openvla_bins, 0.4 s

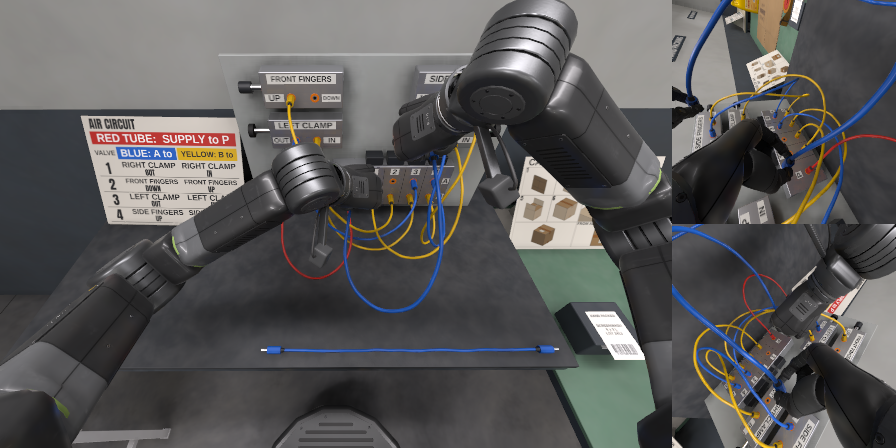R 158 -117 451, 51 -5 86, -86 9 51, 2, tips 13 35 124, 18 58 126, 7 45 63, -10 43 56, -22 41 51. L 30 -47 560, -18 -1 98, -98 4 -18, 1, tips 11 -36 124, 20 -58 126, 6 -45 63, -10 -43 55, -22 -42 50. Base. Head 0 48. Camera 619, 0 -67 -75

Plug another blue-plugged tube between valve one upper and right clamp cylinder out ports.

135 108 157 115 128 87 0 128 129 127 129 126 127 128 128 128 128 128 128 128 128 128 168 126 184 125 138 146 0 129 126 126 129 131 126 128 128 128 128 128 128 128 128 128 128 128 128 128 128
